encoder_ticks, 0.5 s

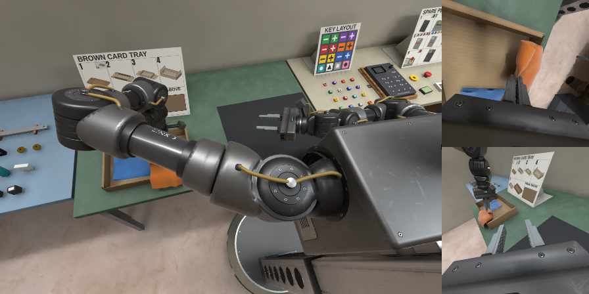R joints 49 17 -89 125 0 -51 53, 385 140 996, 41 84 -35, 90 -44 0, 41. L joints 98 63 -130 99 -71 10 38, 358 503 870, -31 -2 -95, -95 -6 31, 3. Torso joints 779. Base. Camera -16 389 1606, 47 -12 -88, -18 -98 4
2601,2237,1036,3473,2044,1467,2656,41,3161,2762,569,3178,1237,2159,2475,3,779,0,0,2048

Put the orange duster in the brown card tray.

2601,2237,1036,3473,2044,1467,2656,41,3115,2704,575,3092,1264,2187,2453,5,779,0,0,2048
